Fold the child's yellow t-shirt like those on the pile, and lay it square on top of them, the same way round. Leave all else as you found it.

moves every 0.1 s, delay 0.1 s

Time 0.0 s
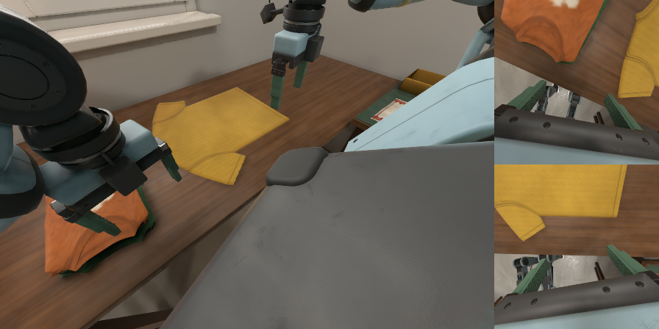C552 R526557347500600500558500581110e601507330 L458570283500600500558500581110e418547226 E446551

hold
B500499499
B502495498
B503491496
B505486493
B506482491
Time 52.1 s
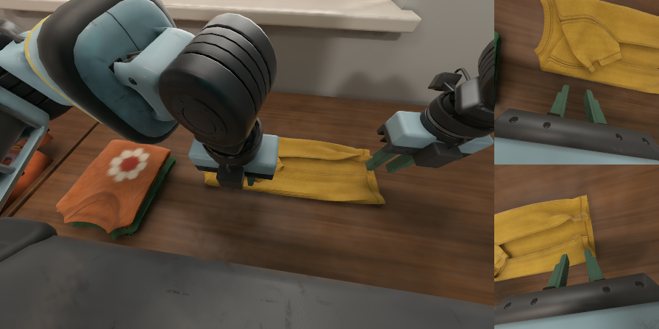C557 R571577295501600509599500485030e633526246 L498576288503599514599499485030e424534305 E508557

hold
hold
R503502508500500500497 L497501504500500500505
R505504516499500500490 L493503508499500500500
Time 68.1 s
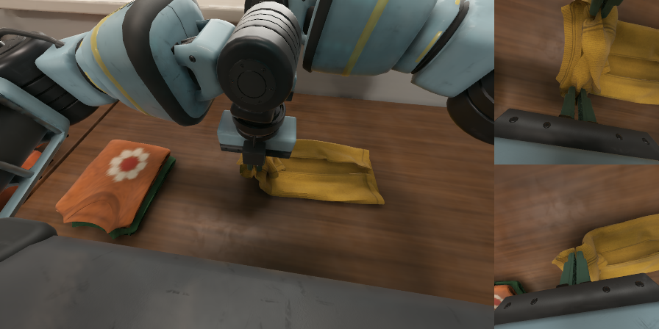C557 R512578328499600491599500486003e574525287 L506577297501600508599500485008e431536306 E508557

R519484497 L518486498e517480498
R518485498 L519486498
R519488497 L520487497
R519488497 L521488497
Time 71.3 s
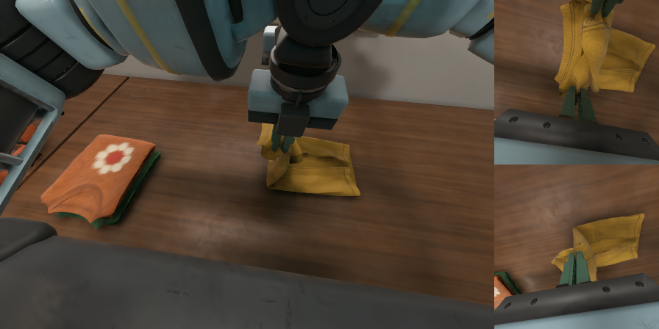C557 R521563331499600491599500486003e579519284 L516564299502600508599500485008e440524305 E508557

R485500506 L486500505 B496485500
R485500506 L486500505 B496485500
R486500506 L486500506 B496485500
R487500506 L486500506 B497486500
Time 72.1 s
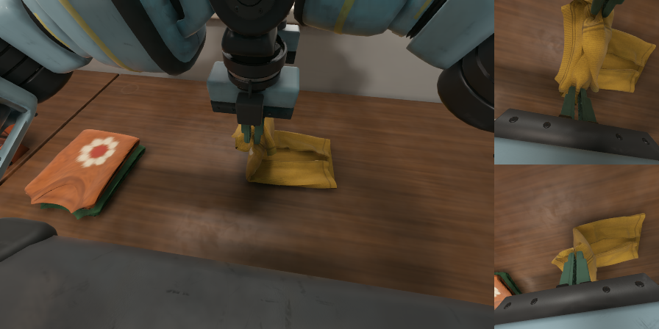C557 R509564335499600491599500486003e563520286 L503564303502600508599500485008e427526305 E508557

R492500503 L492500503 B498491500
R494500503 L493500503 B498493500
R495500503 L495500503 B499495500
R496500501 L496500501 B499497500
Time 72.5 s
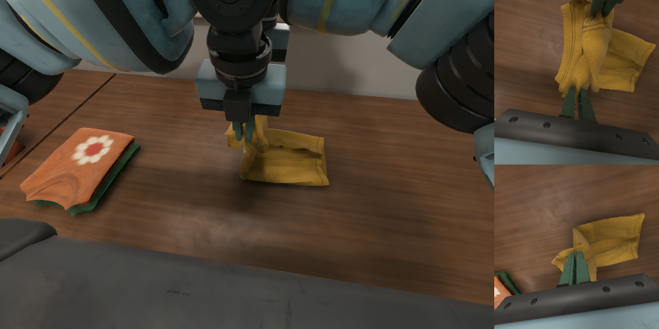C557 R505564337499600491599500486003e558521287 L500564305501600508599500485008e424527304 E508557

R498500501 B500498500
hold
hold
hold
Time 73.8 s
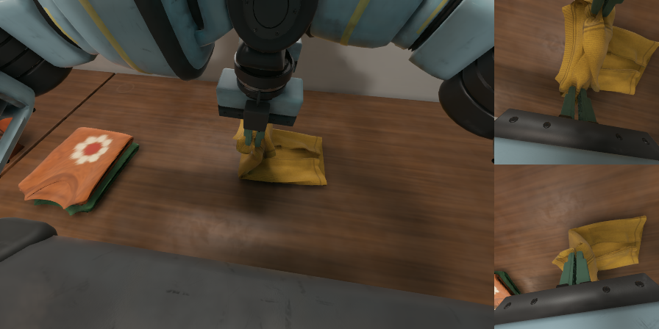C557 R511568336492599492599507486003e570524287 L505567304494599510599507486008e432523305 E508557

R518512497500500506500 L517510497501500506500e526490497
R518513498501500506500 L517513497501500506500e528494497
R517514499501500507500 L517515497501500506500e527499497
R515514499501500507500 L517516497501500506500
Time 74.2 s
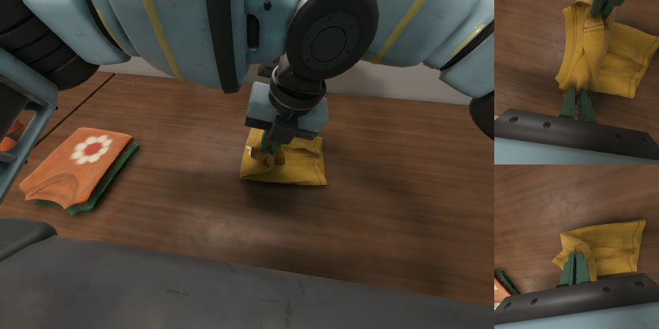C557 R518573335483598494598516486003e583528285 L513573303485598511598516486008e444521304 E508557

R514514497501500506500 L517515497501500506500
R514512497501500506500 L516513498501500506500
R514514498500500506500 L514513498501500505500
R513513499501500505500 L512513498501500505500
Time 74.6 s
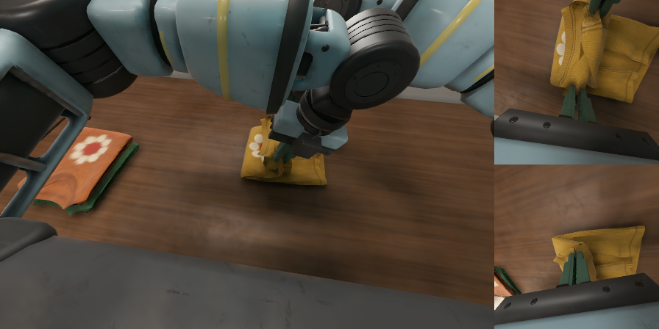C557 R525579334473596495596526486003e593534282 L520579302476596512596526486008e457522302 E508557

R512511499501500504500 L510512499500500504500
R510509498500500504500 L509509499500500504500
R507508498500500504500 L508507499501500503500
R504505499 L505504499
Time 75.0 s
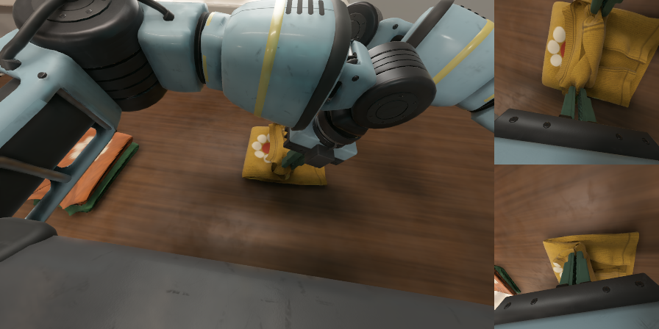C557 R530584333467594496594532486003e600539279 L525584301469594513594533486007e465525300 E508557

L502502500
L500501500500500500500
L500500500
hold
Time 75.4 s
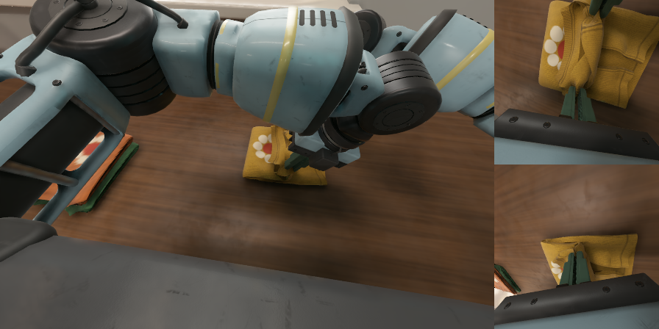C557 R531585333465594496593534486003e602540278 L526585301468594514593534487007e467525299 E508557

hold
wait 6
Le500510502
Le500517503
R501500500 L501501500e502517502
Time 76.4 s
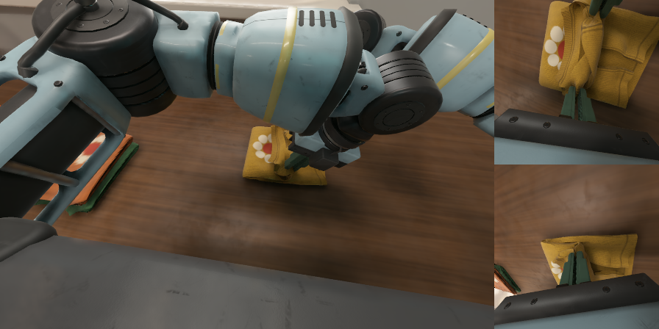C557 R531585333465594496593534486003e602540278 L526585301468594514593534486007e467529300 E508557

R503502500 L503502500e504512500
R504503500 L505503499500500501500e504511499
R504503500 L506504498e506507498
R505504499 L507504498
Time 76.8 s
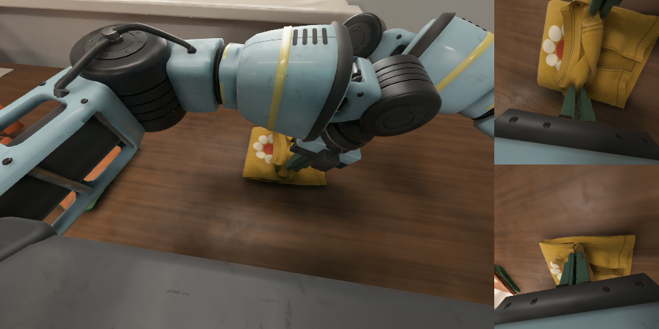C557 R532586333465594496593534486003e602541278 L527586301468594514593534487007e468534300 E508557

R505503499 L506503499
R503503499501500500514 L505502499500500500508
R501502500501501500508 L503501500
hold
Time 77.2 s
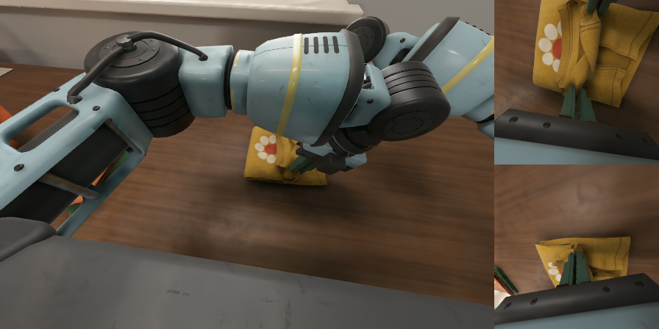C557 R534587333465594497593534487007e604541277 L530587300467594514593534487009e471534299 E508557

hold
hold
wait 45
R501500500 L501500500
R504501499499500498500 L503501500499500498500e499497500
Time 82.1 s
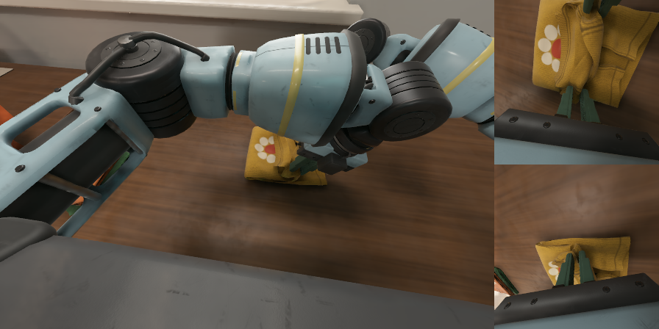C557 R534588333465594497593534486011e604541277 L530587300467594514593534487016e471534299 E508557

R506501498499500496500 L505502499499500496500e499493500
R506501499500500495500 L507502499499500495500e496495501
R507502499499500494500e498493501 L508502498499500494500e497496501
R509502499499500494500 L509502498499500494500
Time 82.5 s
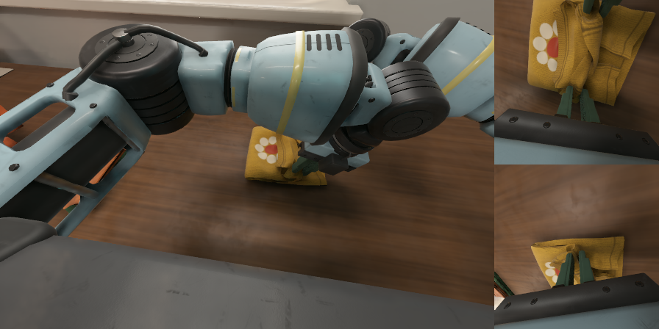C557 R536588332470595496595529486011e604540277 L532588300472595512595530486016e471533299 E508557

R510501499499500494500 L510501499499500493497
R511503499499500493500 L510502498499500492492
R511502499499500492500 L510502498499500492500
R512501498499500492500 L511502499499500492509
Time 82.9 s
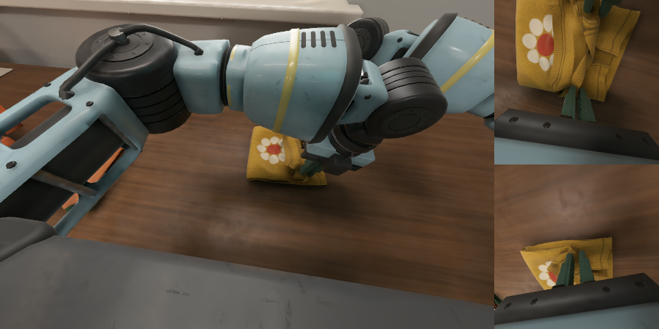C557 R541589332479598495597520485011e603538277 L537589299482598511597519486006e469533299 E508557

R512501498499500492500 L511502499499500492500
R512502498498500491500 L512502498499500492500
R512501498498500491500 L512501498499500492500
R513500498499500492500 L512500498499500492500
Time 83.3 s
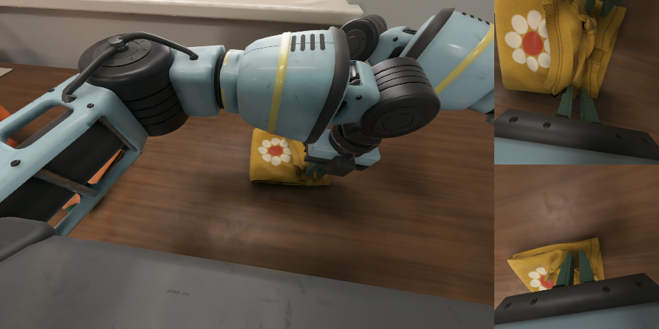C557 R546590331492599493599507485011e602536278 L542590299494599509599507486015e468535300 E508557

R514500498499500492500 L513500498499500491500
R516500497499500492500 L516500498499500491500
R517499497499500492500 L518500498499500492500
R518499497499500492500e501493499 L518498498498500493500
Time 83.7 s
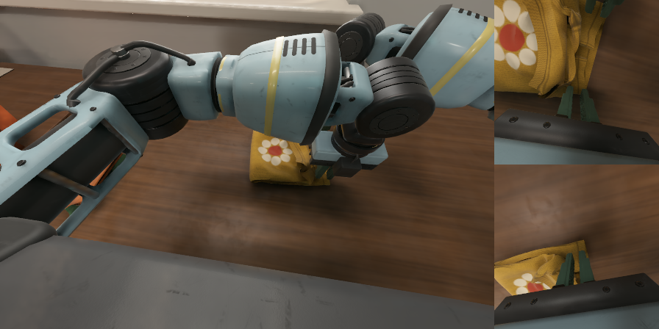C557 R552590330504599491599494485011e602534278 L548590298507599508599494486015e467538301 E508557

R516498497499500493504e501493499 L517496498499500493503
R513495498499500494500e500492499 L513494498499500494500
R510492499499500495506e500494499 L509491498499500495504
R506488499e500493499 L505487499
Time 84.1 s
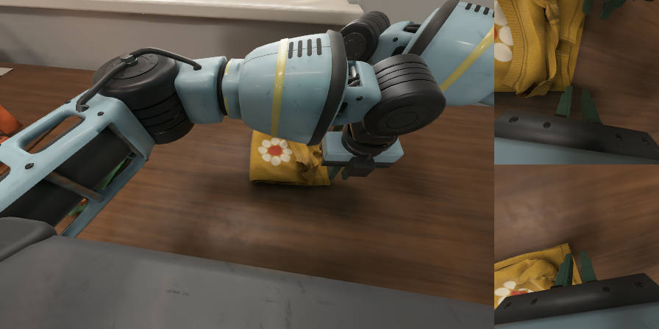C557 R559589329515598489598484485015e603531277 L555588297517598506598484486018e469539300 E508557

R504485499499500498504 L503485500500500498503
R503482500 L503484500500500498500
R501487499500500499500 L502487500
R501493500 L501493501
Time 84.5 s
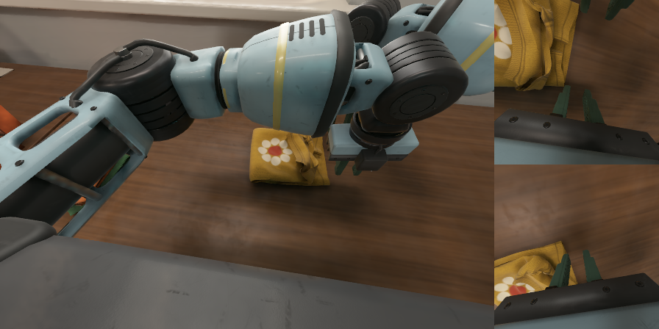C557 R562582328519598489597480485025e602527277 L557581297521598505597480486025e469536300 E508557

hold
R500500500
hold
R497499500500499500503 L497499500500500500503
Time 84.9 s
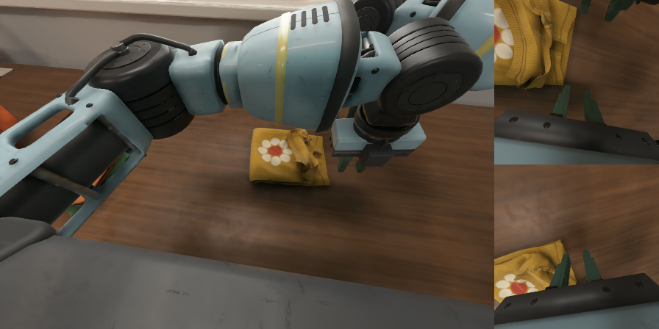C557 R562581328519598489597480485025e602527277 L557580297521598505597480486025e469536300 E508557

R489496502500499501500 L489497501500500501500
R481494503500500502507 L482495502500500502505
R476494504500500503500 L477495502501500503500
R474495504501499504505 L474496502501499504505
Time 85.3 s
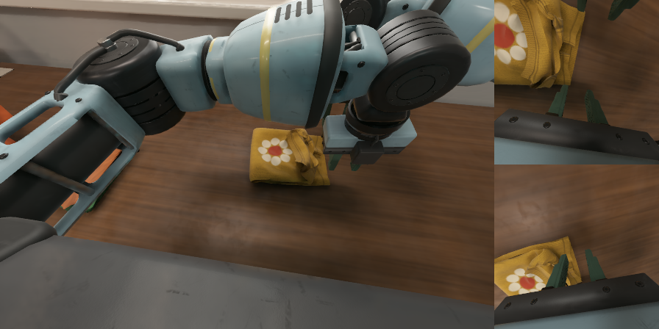C557 R556579329517598489597482486033e600527278 L551579297519598506597482486033e466536301 E508557

R472495504501499504500 L473496501500499504500
R470496503501499504504e483497507 L471496502500499505504
R468499503501498504500e482498507 L469498504500499505500
R467500504501498504500e479499508 L467500505500499504500
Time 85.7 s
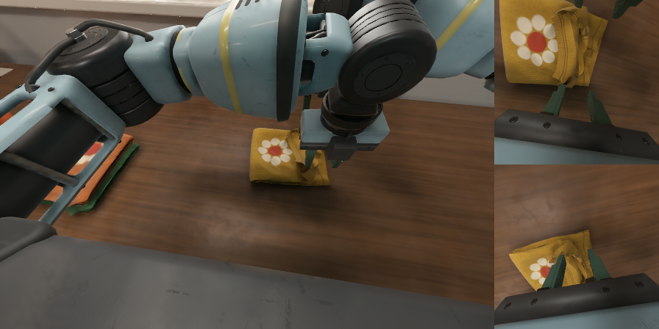C557 R543577331511599491598488487042e593527282 L539577298513599507599488487042e457534304 E508557

R466503505501499504500 L468503505500499504500
R466504505501499504505 L469505504500499504505
R467507504500499504500 L470508503500499504500
R469509503501499503500 L470508503500499504500
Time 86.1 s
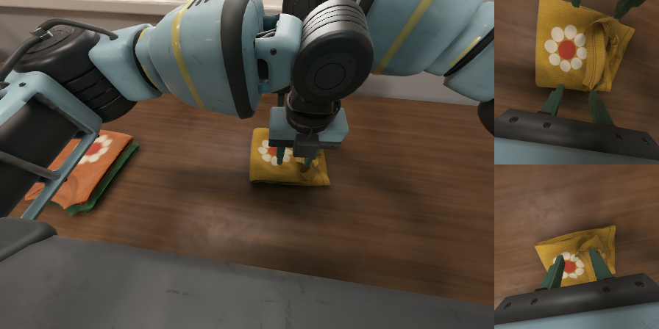C557 R528578333505600492599494489047e583527285 L525579300507599507599494489047e446535306 E508557

R472510503501498503500 L472508503500499503500
R476509503501498503503 L476508502500499503503
R480509504 L481509503500499503500
R485507503500500502500 L486507503500499502500
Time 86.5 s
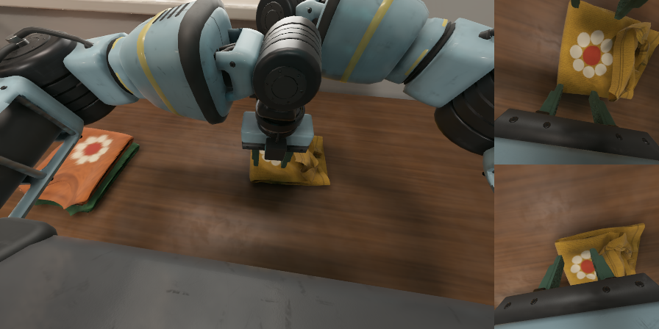C557 R515583335501600493600498492050e572531288 L512583302502600507600499491050e435537307 E508557

R492503501 L493504502
hold
hold
hold
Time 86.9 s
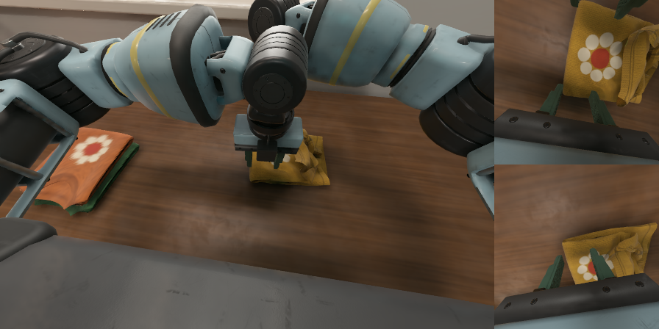C557 R513584335500600492600499492050e571532288 L510584302501600507600500491050e433538307 E508557

R501505500 L500504500
R502509500e502500500 L500509500
R502512500e503502500 L500512499e500503500
R501512500501500500500 L500513499499500500500
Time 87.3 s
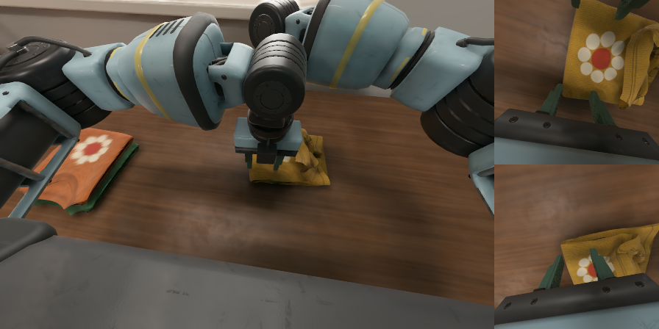C557 R513586335500600493600499492050e571532288 L510586302501600507600500491050e434539306 E508557

R501514499 L501513499
R502514499 L502513499
R502512499 L502511499
R501510499500500501500 L501509500500499501500
